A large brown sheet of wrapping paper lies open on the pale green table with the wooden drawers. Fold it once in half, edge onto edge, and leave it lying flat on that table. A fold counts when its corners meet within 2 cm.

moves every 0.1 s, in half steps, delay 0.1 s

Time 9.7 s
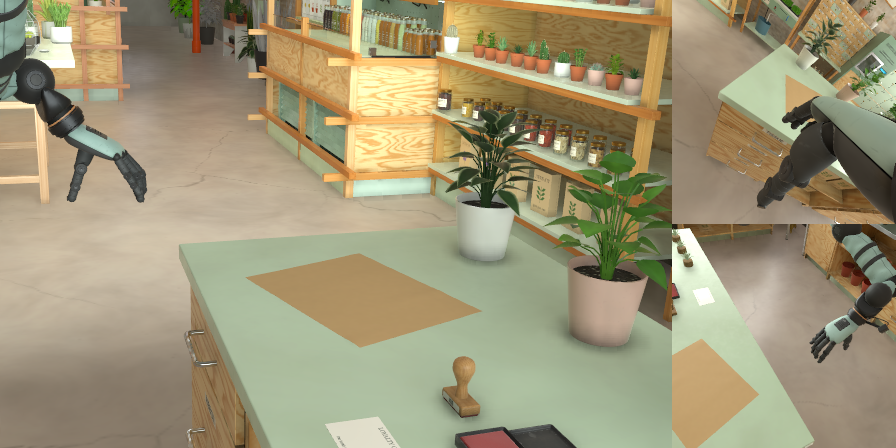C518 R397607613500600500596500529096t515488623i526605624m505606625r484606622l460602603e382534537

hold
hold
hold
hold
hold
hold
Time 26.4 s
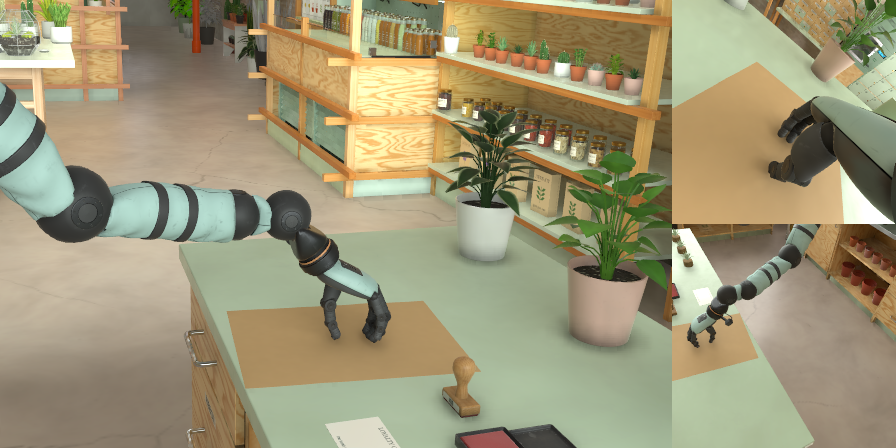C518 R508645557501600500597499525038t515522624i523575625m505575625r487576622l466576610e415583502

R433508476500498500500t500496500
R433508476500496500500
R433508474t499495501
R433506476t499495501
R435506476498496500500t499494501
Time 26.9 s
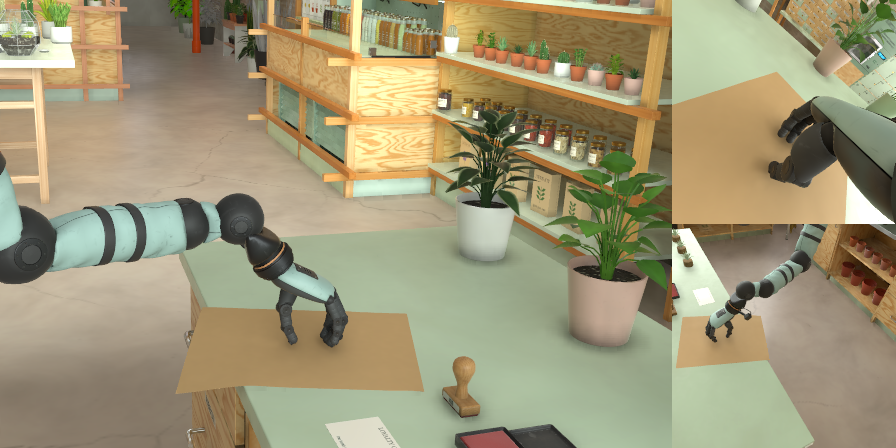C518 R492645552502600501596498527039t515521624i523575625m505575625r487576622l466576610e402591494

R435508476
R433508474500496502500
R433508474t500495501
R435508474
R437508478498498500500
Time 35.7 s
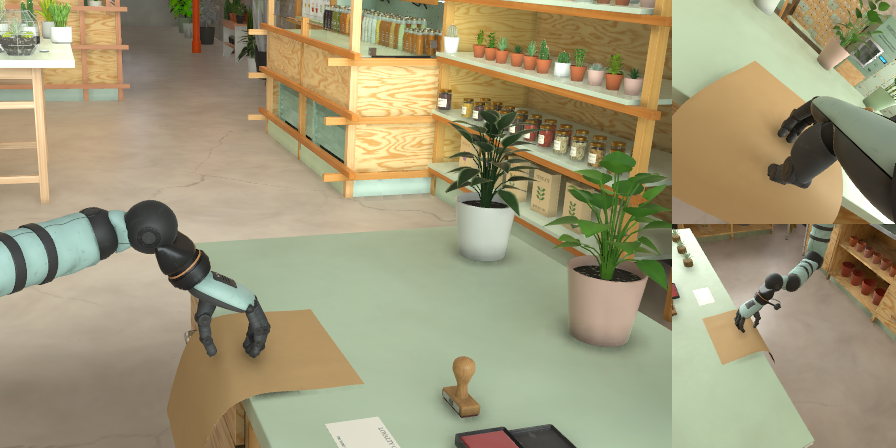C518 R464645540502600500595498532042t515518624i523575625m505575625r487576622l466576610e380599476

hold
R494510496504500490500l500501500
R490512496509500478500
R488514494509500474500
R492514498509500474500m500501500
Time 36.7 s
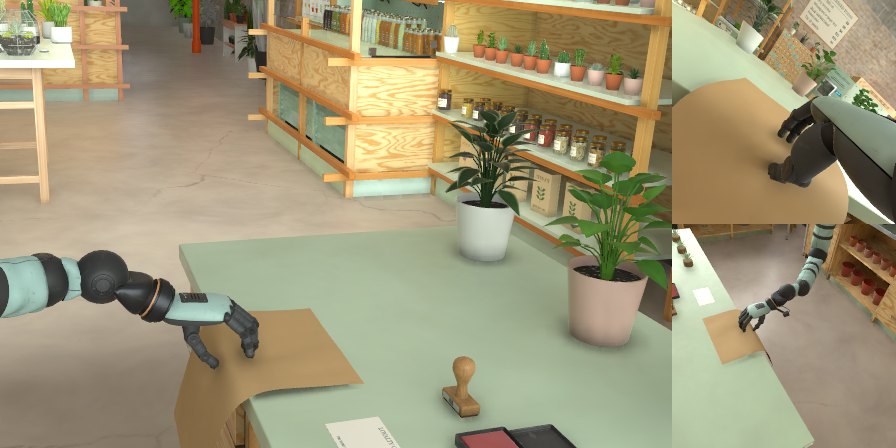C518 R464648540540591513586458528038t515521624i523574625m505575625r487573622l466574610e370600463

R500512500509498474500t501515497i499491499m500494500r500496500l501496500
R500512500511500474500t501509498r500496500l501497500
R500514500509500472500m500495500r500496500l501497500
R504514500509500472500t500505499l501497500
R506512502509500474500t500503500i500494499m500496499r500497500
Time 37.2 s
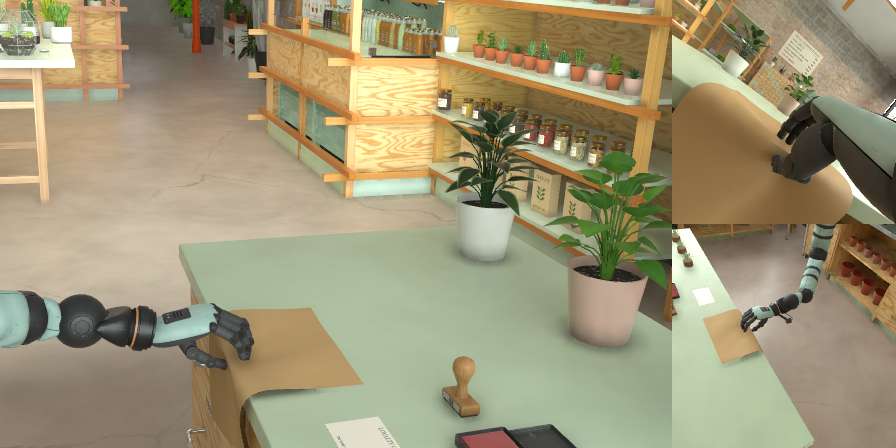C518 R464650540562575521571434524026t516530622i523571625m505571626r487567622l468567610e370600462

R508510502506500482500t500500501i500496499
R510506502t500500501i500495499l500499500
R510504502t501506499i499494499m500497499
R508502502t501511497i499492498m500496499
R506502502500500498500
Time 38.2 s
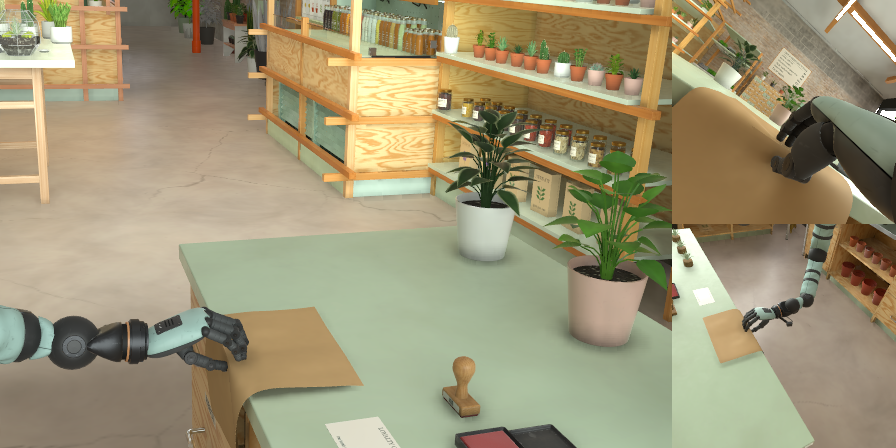C518 R464650540570567524564426522023t515529623i522566625m505567625r488564622l468564610e371600463

R500496500t500507499
R498494500t501508499i500496500m500498500
R496494498502500498500t501509498i500495499m500498499r500499500l500499500
R496494498t501509497i500494499m500497499r500498500l500498500
R494494498t501509497i500494498m500496499r500497500
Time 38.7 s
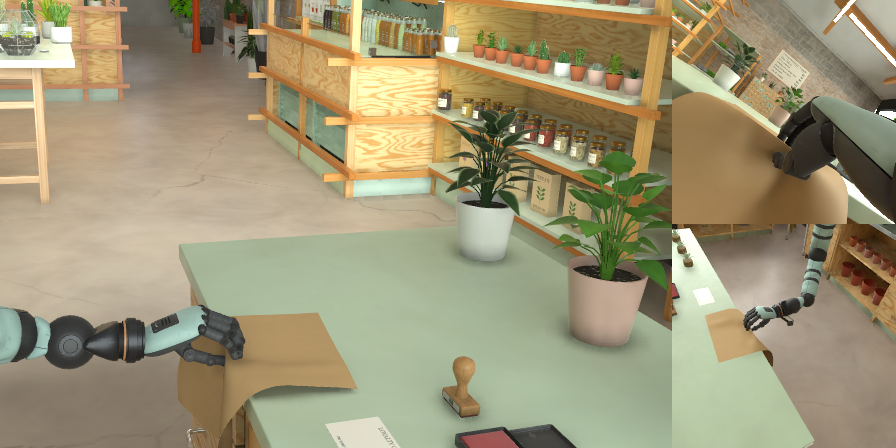C518 R463648540571566524563425521012t516536622i522562624m505564624r488562621l469562610e371600462

R494492498t500508498l500498500
R492492498t500507498i500496499m500498500
R490492496m500498500r500499500l500498500
R486488496t501505498i500496499r500498500
R482480494i500496499m500498500l500498500
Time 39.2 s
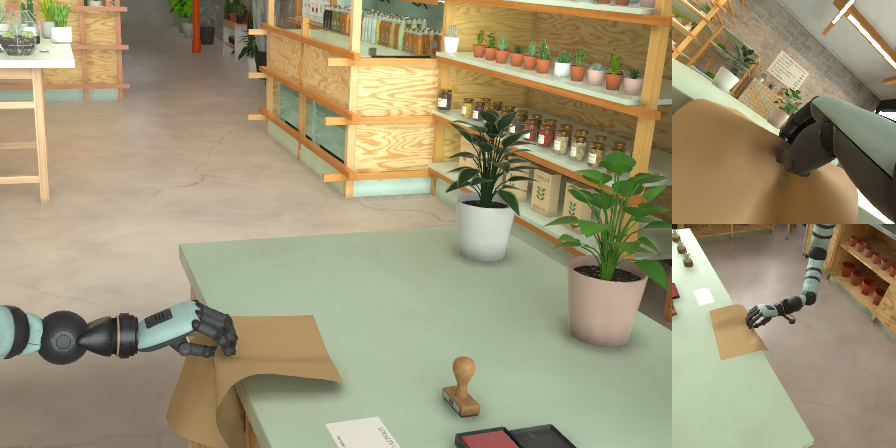C518 R460646539571566524563425521001t516543621i521558623m505559624r488559621l469559609e370600460

R470458491498500504500i500496499
R460438487496500508500t501505499i500496499r500499500
R464424487498500506500i500495499m500499500l500499500
R476418491498500504500t501506498r500498500l500498500
R486414496i500494499m500498500
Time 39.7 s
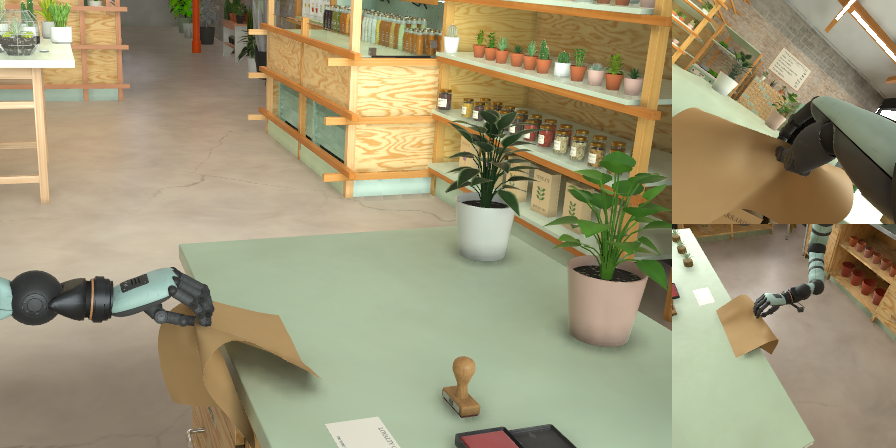C518 R451628536568570523566429523000t516543621i521557624m505558624r488556621l470557610e369598448

R494414498500500502500t501507498r500498500
R504414502l500499500
R514416506t501508497i499494498m500497499r500498500l500498500
R530422511t501508497i499493498
R546432515
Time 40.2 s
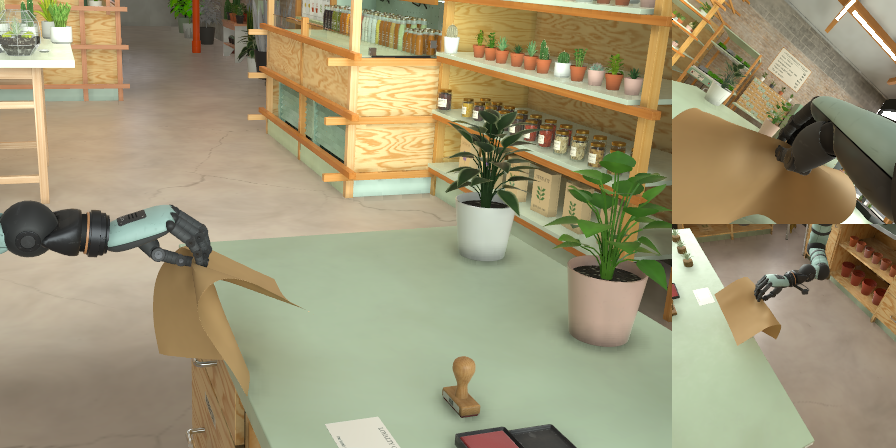C518 R452607537567571523567430523000t516543622i521557624m505557624r489554621l470555610e369598448

R561456522l500499500
R575478526t501509497r500499500
R581492528m500497499
R583500528i499493497
R581502528t501509496i499492497l500499500
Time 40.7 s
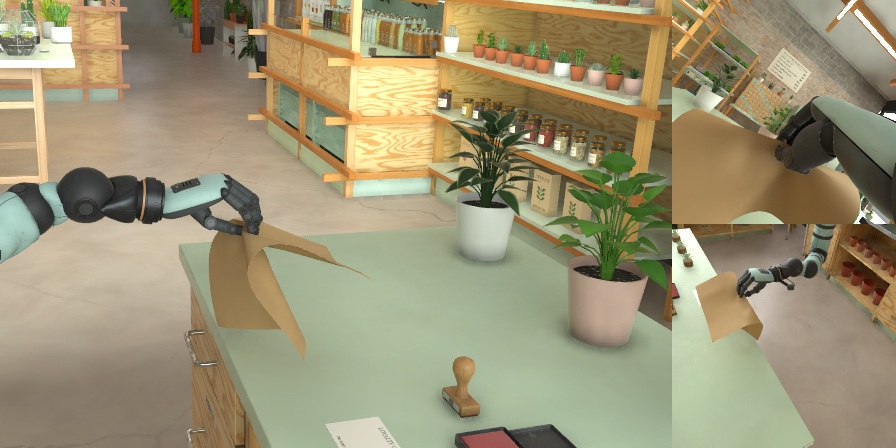C518 R472598543567571522567429523000t515543622i521556625m505556624r489552621l470554610e370600463

R581502528
R583502528
R577502526m500497499
R548502517
R514502506
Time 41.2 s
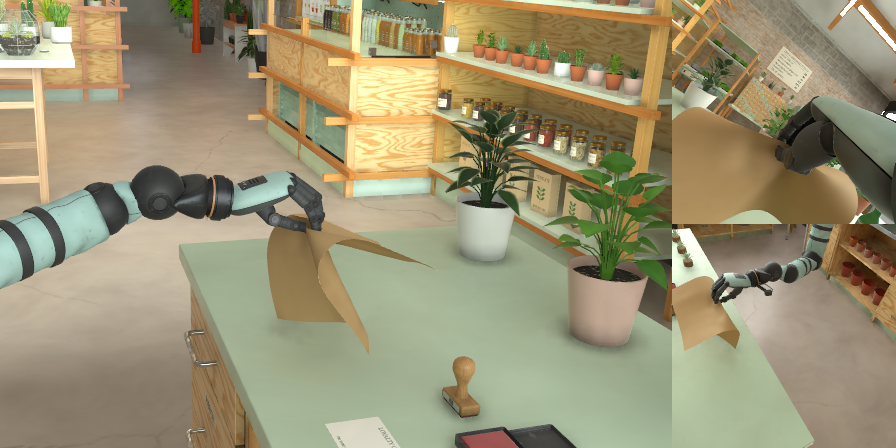C518 R494598550567571523567429523000t515543622i521556625m505556624r489552621l471553610e383599478

hold
hold
hold
hold
hold
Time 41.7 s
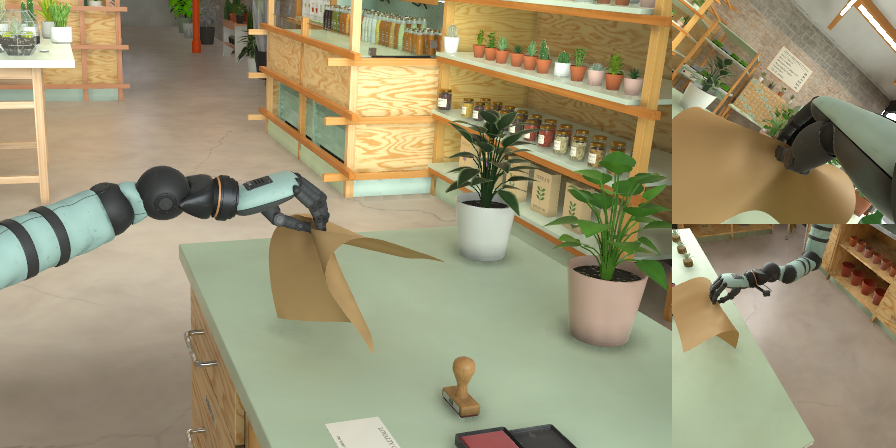C518 R494598550567571523567429523000t515543622i521556625m505556624r489552621l471553610e383599478

hold
hold
hold
hold
hold
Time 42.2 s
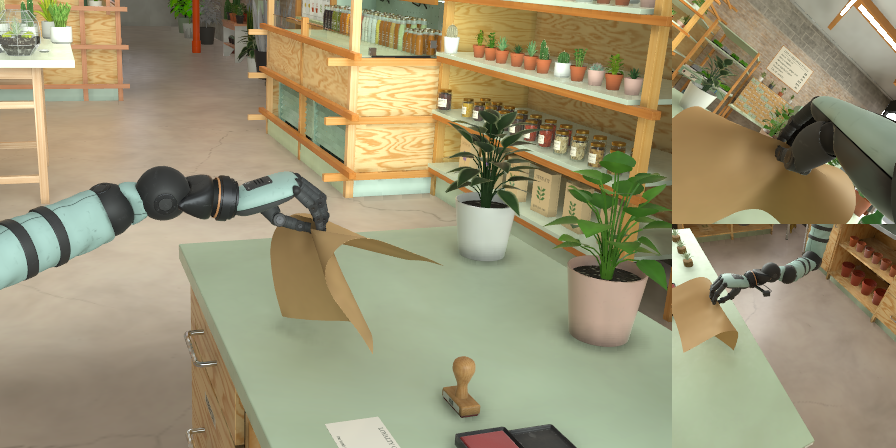C518 R494598550567571523567429523000t515543622i521556625m505556624r489552621l471553610e383599478

R484524496502500494500
R468548489504500488500
R460560485504500486500
R464556487504500486500
R464556489504500488500
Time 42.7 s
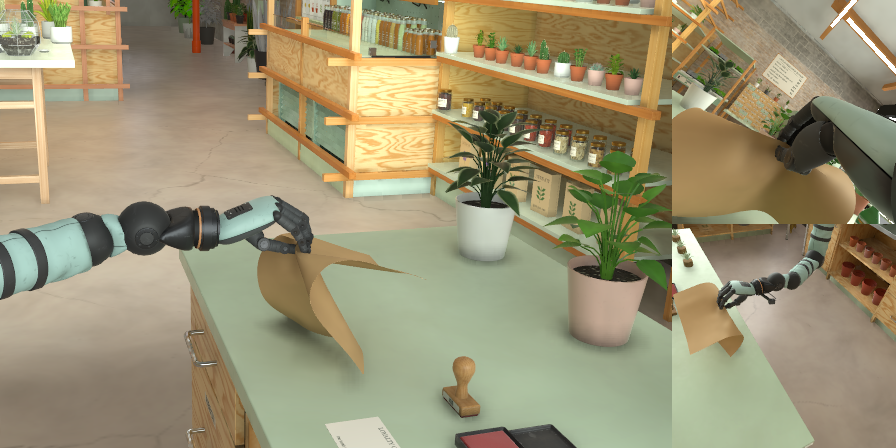C518 R488608548573564524561423521000t515543622i521556625m505556624r489552621l471553610e377600473

R464556489504500490500
R464556487502500492500
R464556487502500492500
R464554487502500492500
R464554489502500494500
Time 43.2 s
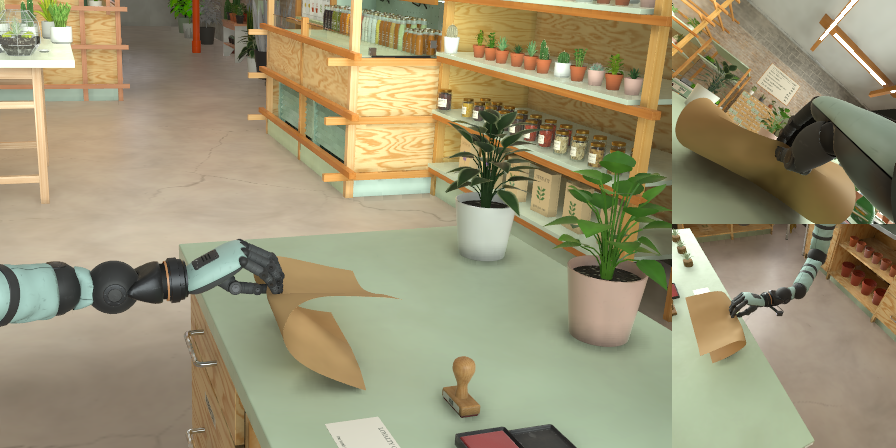C518 R478623545578556526553417518000t515543622i521556625m505556624r489552621l471553610e372600466

R462554487502500496500
R460550487
R458548485500500498500
R458548485
R460544487500500502500
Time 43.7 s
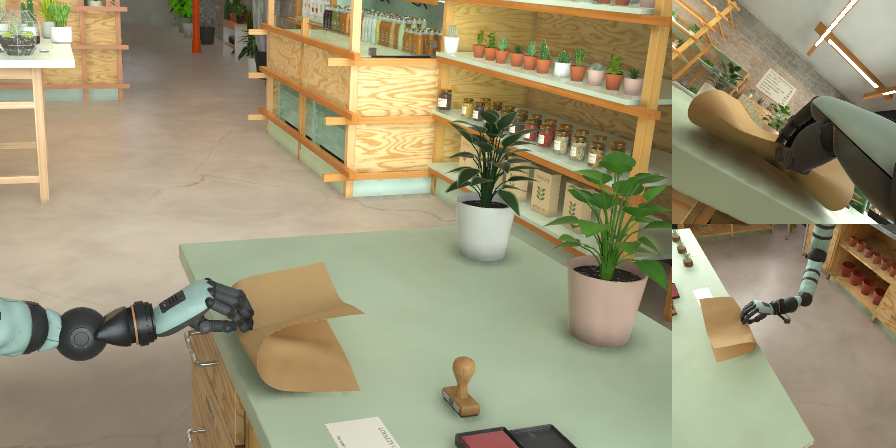C518 R466639541580553527550415517000t515543622i521556625m505556625r489552621l471553610e371600464

R466538489498502508500
R480532493494502516500r500499500
R496526498491500522500
R510514502491500524500
R514506506491500524500
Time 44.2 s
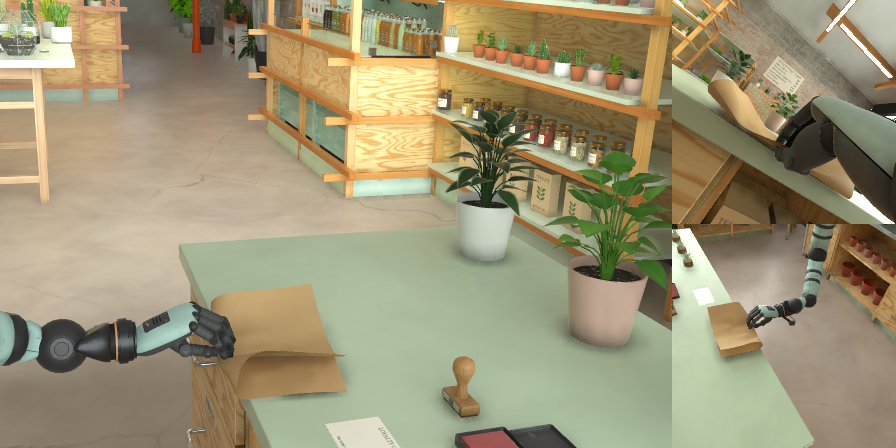C518 R461647539573564524560423520000t516542622i521556625m505556625r489553622l471553610e371600462

R510506504496500516500t501506498i500495498m500498499r500501500l500501500
R502510500t500498501i500499500m500501500r500504500l499505500
R500512498t499491502i500504500m500504500r499508500l498509500
R502510500m500503501r499506500l499505500
R504510500t500490501i501506500m500506500r499507500l499506500
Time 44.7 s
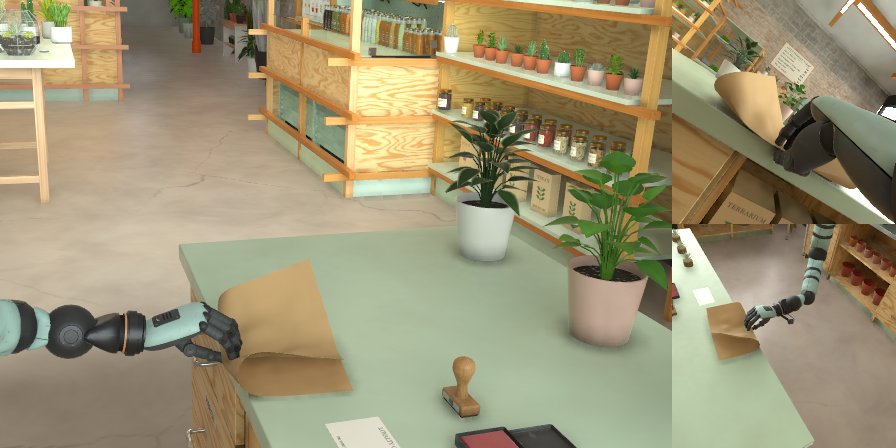C518 R462648540567571522567429522008t515536624i522559625m505560625r488559622l469560610e370600461

R504508500t500496501i500503501m500503501r500502500l499503500
R504508500498500504500t500496500i501506500m500505500r500504500l499505500
R504506502496500508500t500499500i500504500m500503500r500502500
R504504502496500514500t500496500i501506500m500505500r500505500l499505500
R504502500493500522500t500494500i501507500m500506500r499507500l499506500
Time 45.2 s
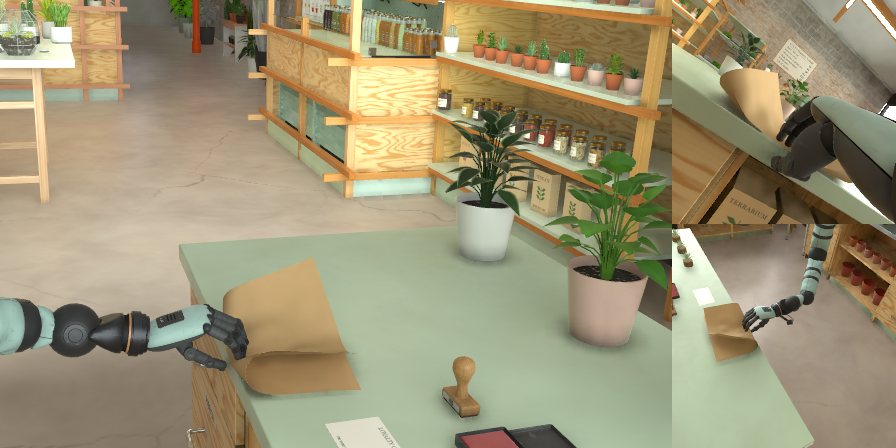C518 R463649540564574521570432523024t515529624i522568625m505568625r488565622l468566610e370600462

R504498498491500528500r499507500
R502494500489500532500
R502492500489500534500i500498500
R504490502489500536500i500497500m500498500r500499500
R504490502487500536500i500497500m500497500r500498500
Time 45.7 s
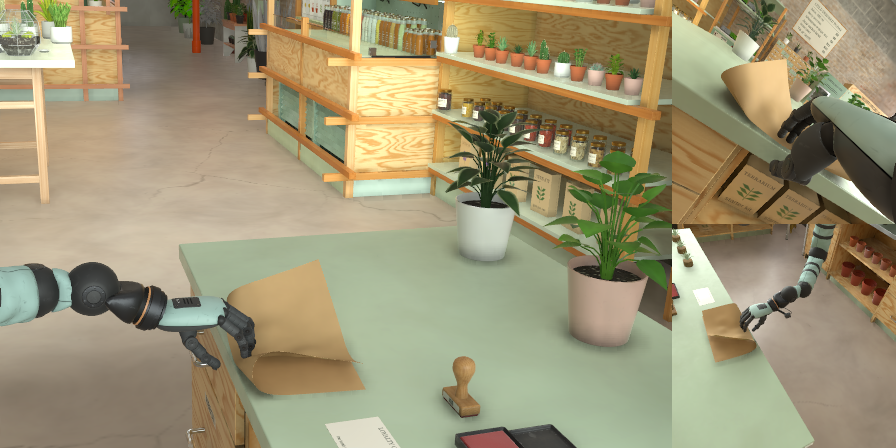C518 R463648540541590514586457528035t515524624i523573625m505575625r487573622l467571610e370600462

R504492502487500536500
R504494500489500536500i500498500m500496500
R504494500489500534500
R504496500487500534500m500496499
R506496502489500530500m500496499
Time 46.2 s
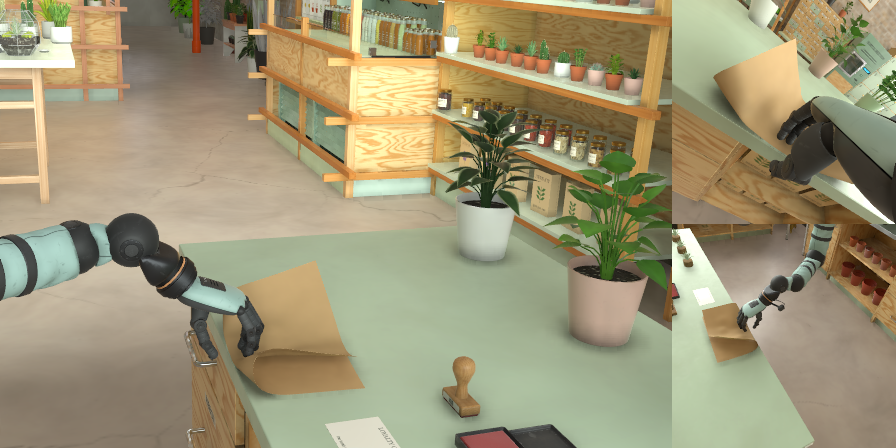C518 R463646540510599503594490531032t515523624i523570625m505572625r487571622l467571610e375600471

R522498509494500518500
R540500513498500508500m500500501
R550502515i500502500m500502501
R550502515
R548502517498500502500i500503500
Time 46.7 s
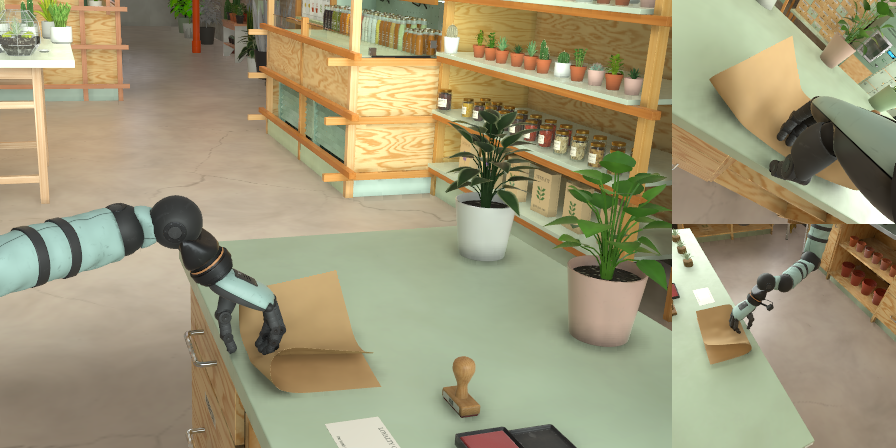C518 R473645543498600499595502532030t515523624i522569625m505569625r487571622l467571610e387598482

R548502517i500503501
R548502515m500502501
R544500513
R526488509i500503501
R508474504t500502500i500499500m500499500r500498500l500499500
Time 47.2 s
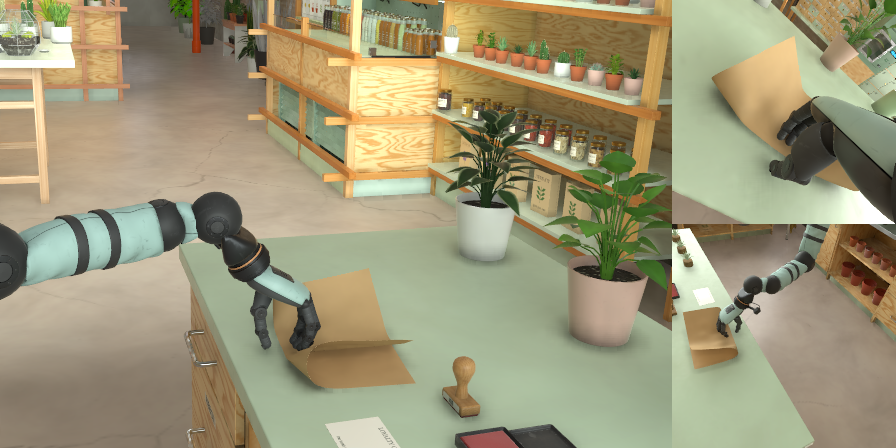C518 R484644547497600498595504532032t515523624i523571626m505570626r487571622l467571610e395595488

R498464502t500505500i499494500m500495500r500495500l501495500
R500456502t500504499i500496499m500498499r501493500l501493500
R500454500502500494500t500501500i500498500m500499500r500499500l500499500
R500458498504500490500t500502500i500497500m500497500r500498500l500499500
R498476498t500503500i500495500m500495500r500495500l501496500
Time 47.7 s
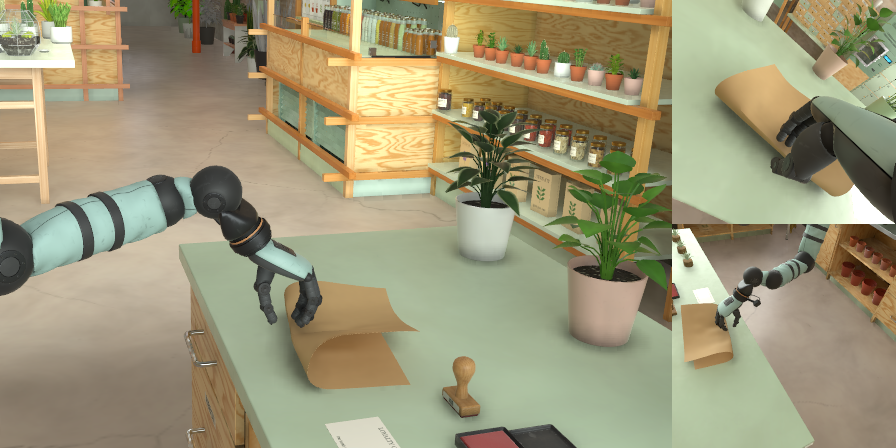C518 R484633547500600500595500532025t515527624i522567625m505568625r488566622l468567610e396594490

Rt500504500i499494500m500495500
Rt500504500m500496500r500497500
Rt500503500
Rt501505499i500496499m500498499
Rt500500501i500500499m500499500
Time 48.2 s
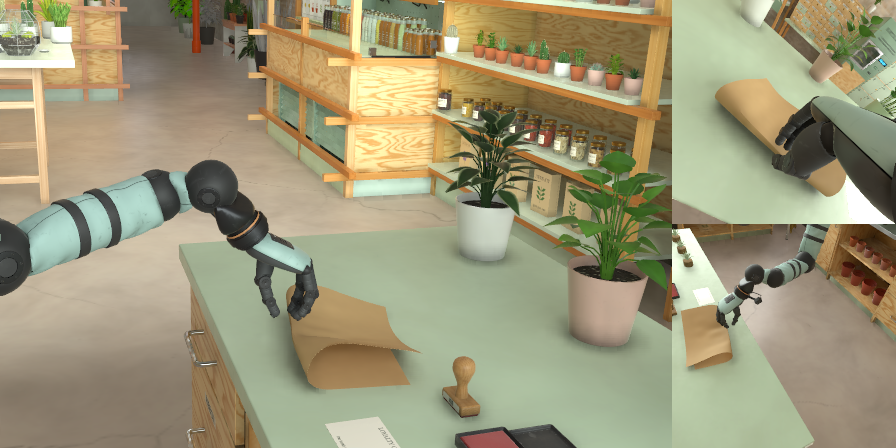C518 R484631547501600501595499532012t515533624i522559625m505561625r488561622l469562610e396594490

Rt500500501i500501500
hold
hold
hold
hold
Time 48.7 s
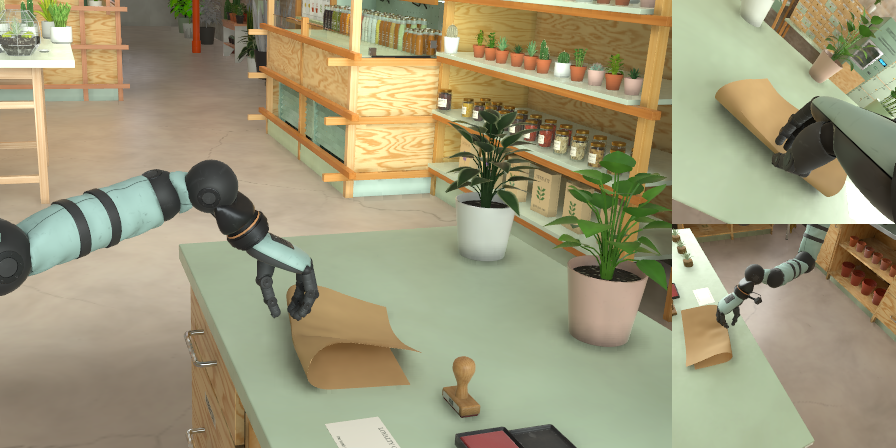C518 R484631547501600501595499532012t515533625i522560625m505560625r488561622l469562610e396594490

hold
hold
hold
hold
R512486482500512500500
R525476463500524500500
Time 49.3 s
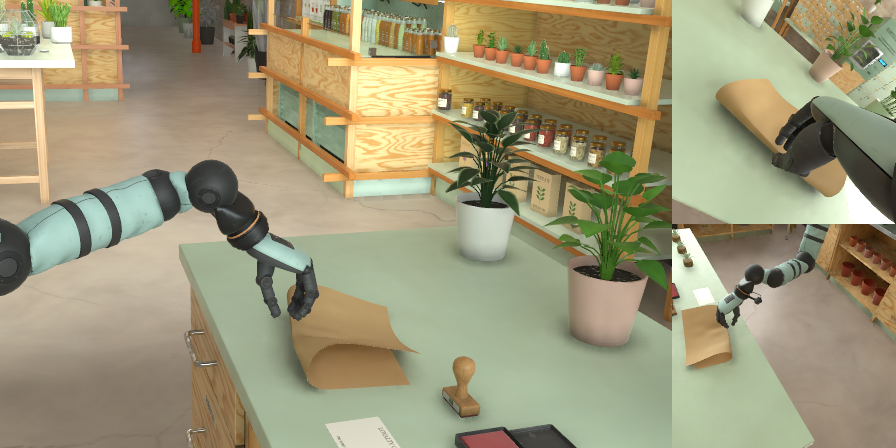C518 R485631546501600501595499530012t515533625i522560625m505560625r488561622l469562610e397594491

R533480457500522500500
R533494453498514500500
R525514459
R511534470
R494542482
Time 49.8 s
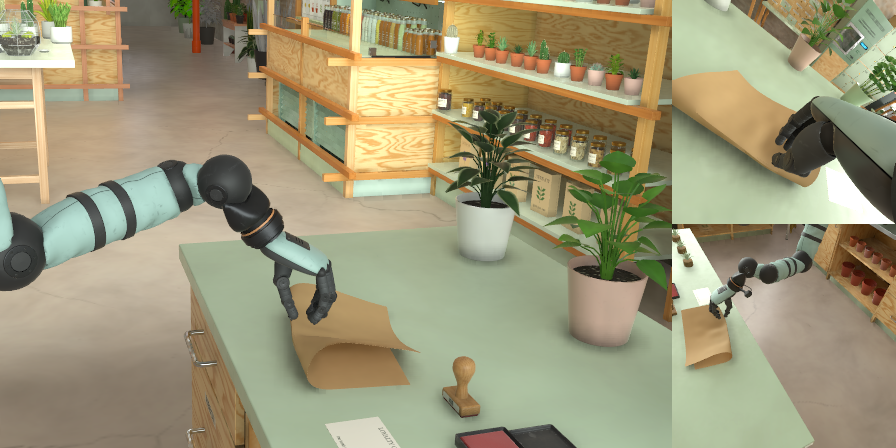C518 R492629536502600500599498517012t515533625i522560625m505560625r488561622l469562610e400593491

R484536494
R482532498
R482530496
R486524498
R488520500
